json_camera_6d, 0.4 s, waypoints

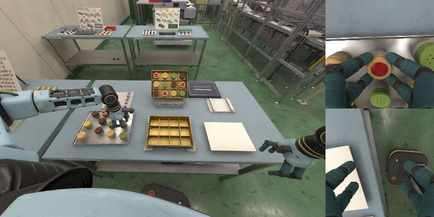R 425 205 422, 0 64 77, -17 75 -63, 70, tips 19 -43 131, 19 43 131, -19 43 131, -19 -43 131. L -233 83 632, 0 64 77, -2 77 -64, 18, tips 19 17 131, 19 -18 131, -19 -18 131, -19 17 130. Base. Head 15 50. Camera 1428, 0 -64 -77
{"right": {"position": [0.425, 0.205, 0.422], "rotation": [0.985, 0.134, -0.111, -0.174, 0.755, -0.632], "gripper": 0.070, "thumb": [0.019, -0.043, 0.131], "index": [0.019, 0.043, 0.131], "middle": [-0.019, 0.043, 0.131], "ring": [-0.019, -0.043, 0.131]}, "left": {"position": [-0.233, 0.083, 0.632], "rotation": [1.000, 0.017, -0.014, -0.022, 0.767, -0.642], "gripper": 0.018, "thumb": [0.019, 0.017, 0.131], "index": [0.019, -0.018, 0.131], "middle": [-0.019, -0.018, 0.131], "ring": [-0.019, 0.017, 0.130]}, "base": [0.000, 0.000, 0.000], "head": [0.259, 0.872]}

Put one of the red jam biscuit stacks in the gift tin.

{"right": {"position": [0.425, 0.205, 0.422], "rotation": [0.983, 0.138, -0.118, -0.181, 0.755, -0.630], "gripper": 0.070, "thumb": [0.019, -0.043, 0.130], "index": [0.019, 0.043, 0.131], "middle": [-0.019, 0.043, 0.131], "ring": [-0.019, -0.043, 0.131]}, "left": {"position": [-0.219, 0.055, 0.600], "rotation": [1.000, 0.025, -0.017, -0.030, 0.764, -0.645], "gripper": 0.003, "thumb": [0.019, 0.007, 0.128], "index": [0.019, -0.004, 0.126], "middle": [-0.019, -0.002, 0.125], "ring": [-0.019, 0.006, 0.126]}, "base": [0.000, 0.000, 0.000], "head": [0.254, 0.873]}
